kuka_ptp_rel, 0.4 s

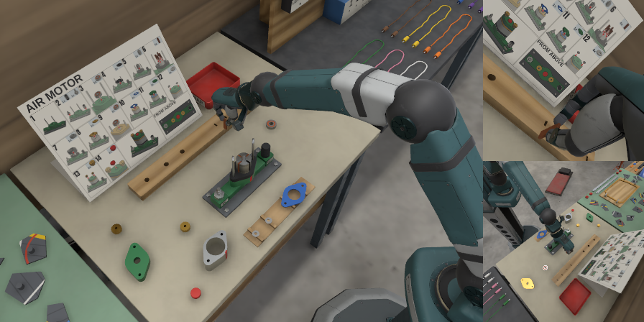R joints 47 39 86 13 -3, 533 -496 121, 4 -9 -100, 70 -70 9, 0, tips 15 36 124, 16 58 125, 7 45 64. Torso joints 630. Base. Camera 514 238 964, -2 -58 -82, -100 3 0

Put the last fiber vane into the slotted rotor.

PTP_REL {A1 -2.45, A2 -16.51, A3 19.58, A4 -5.58, A5 2.08}
GRIP(0.0)
